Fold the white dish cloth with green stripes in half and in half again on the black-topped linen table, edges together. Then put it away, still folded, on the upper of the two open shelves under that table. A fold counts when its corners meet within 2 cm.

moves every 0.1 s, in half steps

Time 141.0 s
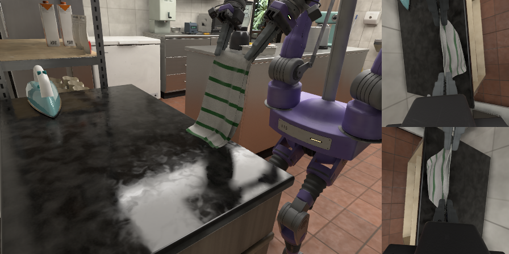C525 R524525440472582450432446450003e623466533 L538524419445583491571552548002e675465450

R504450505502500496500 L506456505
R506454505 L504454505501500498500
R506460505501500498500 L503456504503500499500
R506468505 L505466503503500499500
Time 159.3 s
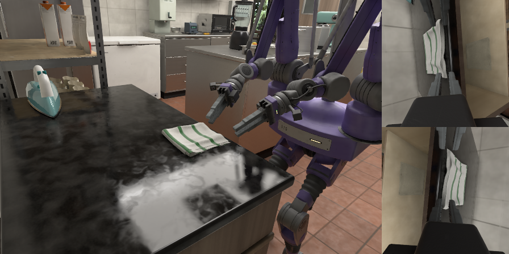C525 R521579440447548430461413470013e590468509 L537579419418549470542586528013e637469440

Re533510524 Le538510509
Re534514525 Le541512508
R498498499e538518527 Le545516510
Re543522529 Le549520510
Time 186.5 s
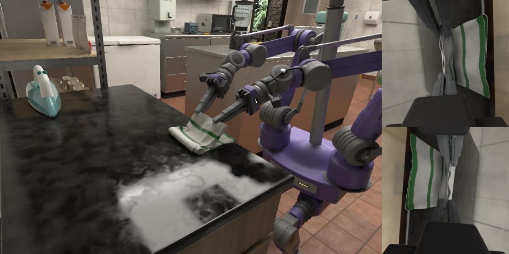C525 R510571432449554433455417466008e624520533 L519571415420548463540588526002e673519439

R504500502 L503500504
R506500505 L506502505
R510500507 L508502506
R511500508 L510504507
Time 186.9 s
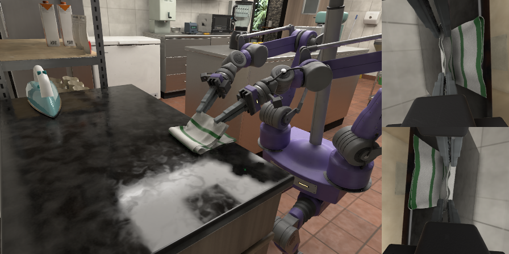C525 R512571433449554433455417466008e625520534 L520571416420548462540588526002e674520438

R513502509 L511502508
R513504509 L513500509
R511504510 L511500508
R511502510 L511500508
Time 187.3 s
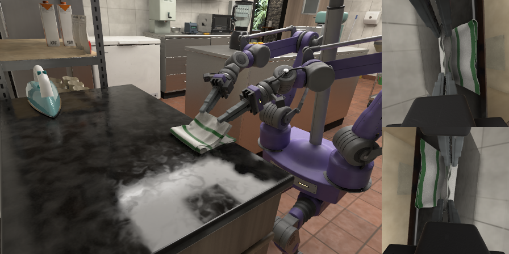C525 R515572435449554433455417466008e628521535 L523571418420548463540588526002e677520438

R509500509 L510500507
R507500508 L508500506
hold
R502500501
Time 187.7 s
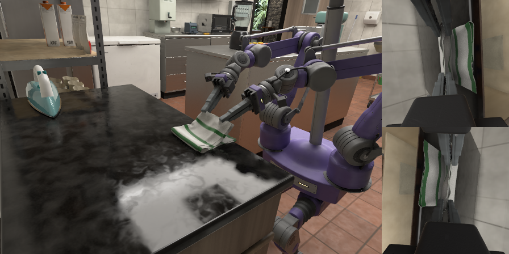C525 R516572436449554433455417466008e630522536 L525571419420548463540588526002e678521437

hold
hold
R502506501 L503510504
R505512503 L506518505
R507516504 L507520504
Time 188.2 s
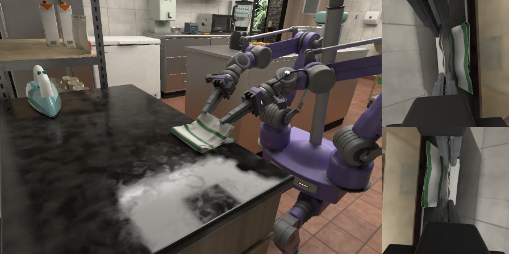C525 R517573437449554433455417466008e631522537 L526574420420547462540588526002e679521437

R509520505 L509522505
R511522506 L509522505
R512522506 L511520506
R509520505 L510518507
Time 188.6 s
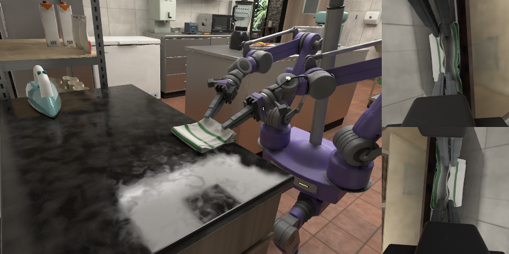C525 R519578438449554433455417466008e632523538 L528578421420547463540588526002e679521437

R503516504 L508516506
L504510502
R500502500
hold
hold
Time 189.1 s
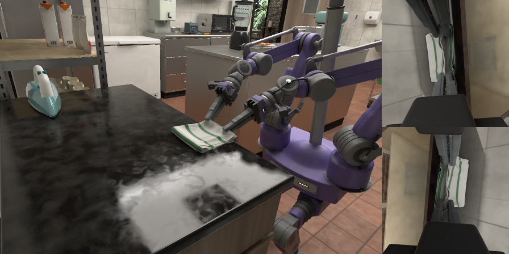C525 R519580438449554433455417466008e632523538 L528580421420548463540588526002e680521437

R500500500500500500508 L500500500500500500514
L500500500500500500511
hold
hold
hold
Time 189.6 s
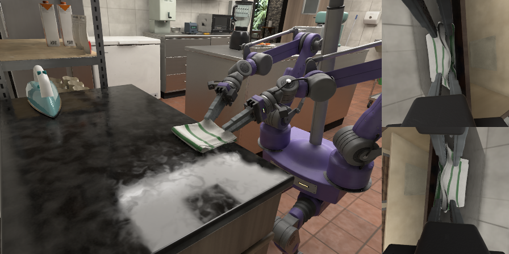C525 R519580438449554433455417466016e632523538 L528580421420548463540588526013e680521437

R503498504 L503500504
R508498506 L508498506
R511498508 L511498508
R513498509 L513498509
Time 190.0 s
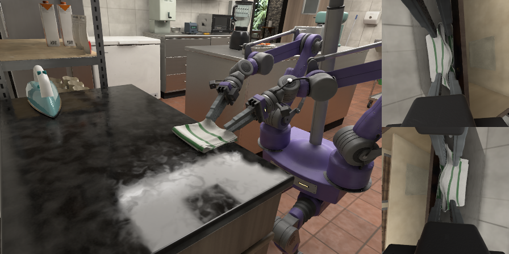C525 R521579440449554433455417466016e634524539 L530580423420548462540588526013e681522436

R513500509 L514498512
R511500508 L514500512
R510500507 L511500510
R506500505 L509500509
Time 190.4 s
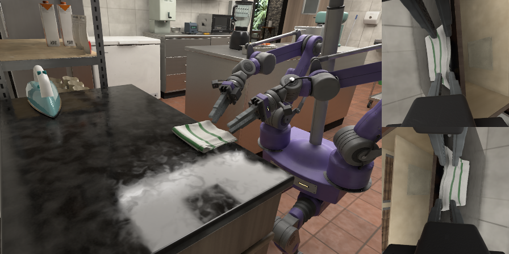C525 R523579441449554433455417466016e637525541 L533579425420548462540588526013e684523434

R504500502 L506500505
R502500501
hold
hold
R499504497500500500527 L502502496501500498530
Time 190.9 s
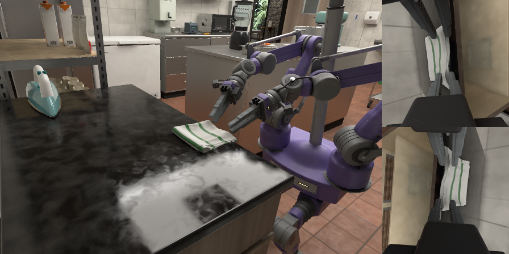C525 R524579442449554433455417466016e637526542 L534580426420548463540588526013e685523434

R497508496 L503508490
R496510495 L503512486504500497500
R496512495499500502500 L501512485505500496500
R495514493 L500514482503500495500
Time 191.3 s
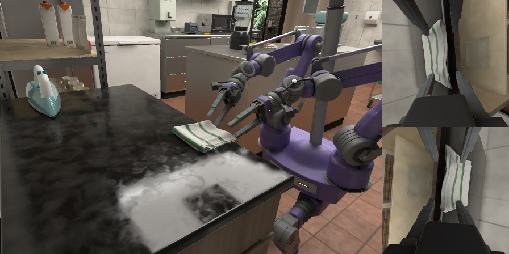C525 R523581441449554433456417467043e636525541 L534582423422550464542586528043e685523436

R492514489 L498516483503500495500
R491514486 L496516482505500496500
R491514486 L496514482505500496500
R489514490 L497512485503500495500
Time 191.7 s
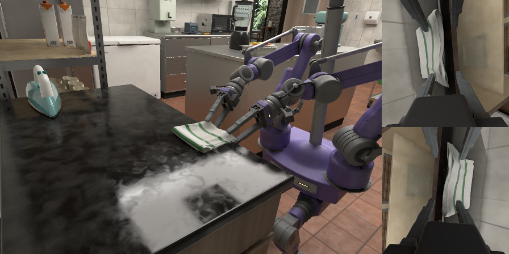C525 R521585438449554433456417467043e632523540 L533585419423554465545584530043e683522439

R490516493 L495514488503500495500
R494516495 L497516494
R499514497 L498516499
R500508500
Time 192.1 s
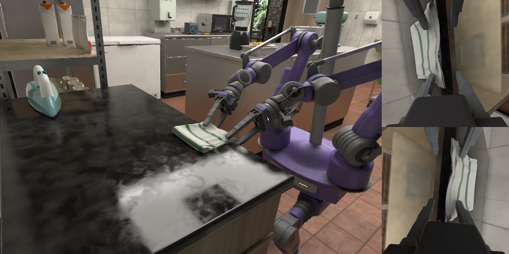C525 R520588437449554433456417467043e629522538 L533588417425556466547583531044e680521440

hold
R502502501 L501502503
R504502502 L504502505
R505502503 L508504506
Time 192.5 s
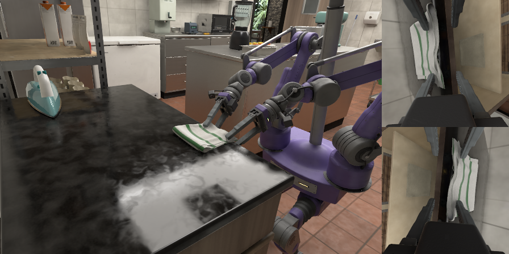C525 R520588437449554433456416467044e630522538 L533588418424556466547583531044e681521440

R507502504500500500500 L509504505
R508500506 L509502505
R508500506500500500500 L507502504
R505494503498500504500 L504494502499500502500
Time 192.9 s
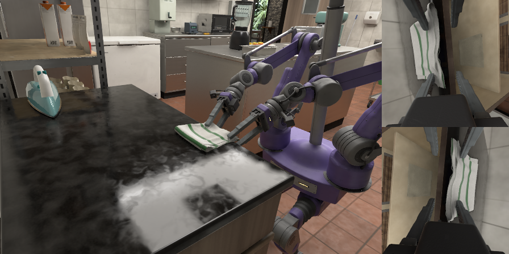C525 R522588438449553433456416467043e631523540 L535588419424556466547583531044e682521440

R503488499497500505500 L502488501497500505500
R500490500
R500496500499500502500 L500496500
L500498500
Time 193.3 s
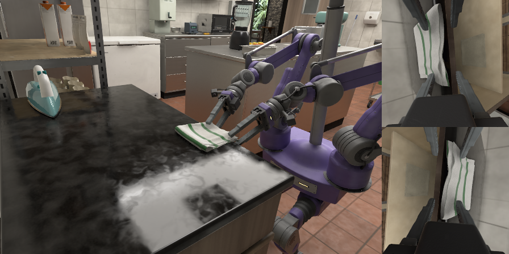C525 R522586438447551432459415468043e632524541 L535587419423553465545584530043e684522440

hold
L500500500
R496500498497500501500 L497500496497500501500
R494498495496500503500 L492500494495500504500
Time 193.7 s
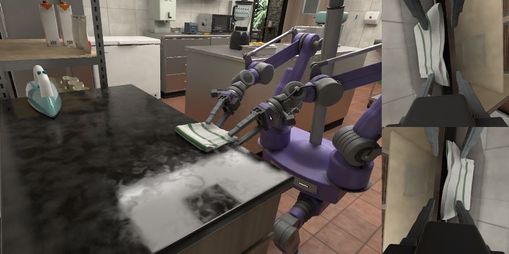C525 R522586438447550431459414469043e632524541 L534587418423552464544585529043e684522440

R492498494497500505500 L490498493496500507500
R492496494496500507500 L491498495496500507500
R496496495495500506500 L495496497495500504500
R496494498 L496492498496500503500
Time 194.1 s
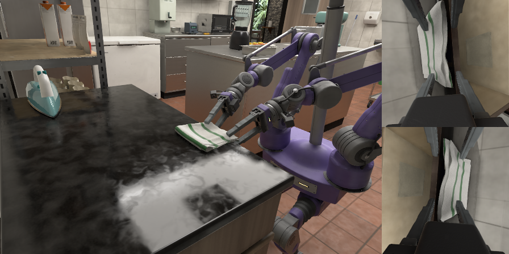C525 R520586437445545430463411472043e631523540 L533586417421548463541588526043e682521440

R498486499499500502500 L498486499
R500480500 L498480499
R500482500 L500480500
R500484500 L499484502
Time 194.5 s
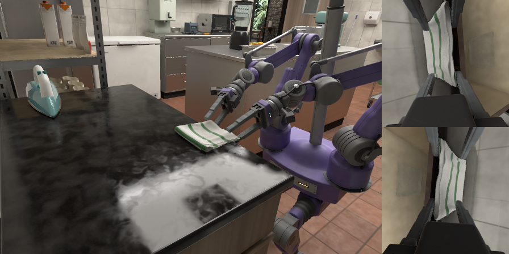C525 R520582437444545430464411472043e632524541 L533582417420548463540588526043e683522440

R500486500 L497486501
R500488500 L498488499
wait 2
L500500500
hold
